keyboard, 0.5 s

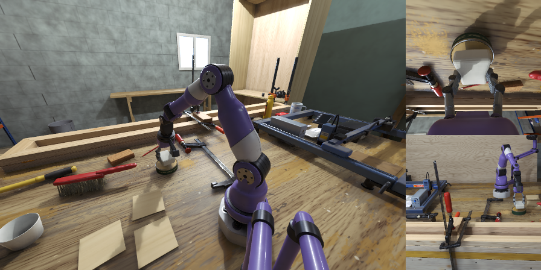R -171 366 547, -21 94 27, -80 0 -61, 49. Camera 438, 0 43 90, 100 0 0

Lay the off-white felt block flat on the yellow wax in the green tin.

> d1 f18 w2 x2
